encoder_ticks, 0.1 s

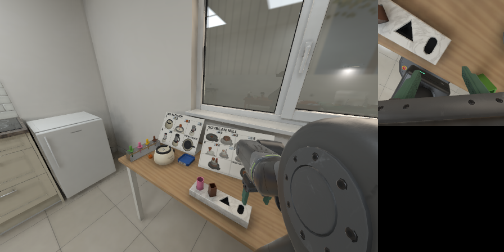R joints -22 0 108 0 71 -16, 339 46 141, 0 1 -100, 61 -79 -1, 76. Torso joints 255. Base. Camera -95 54 595, 76 54 -37, 58 -81 0
1796,2047,3282,2053,2860,1870,76,255,0,0,2048

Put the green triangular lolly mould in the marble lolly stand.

1914,2040,3289,2046,2864,1771,76,255,0,0,2048
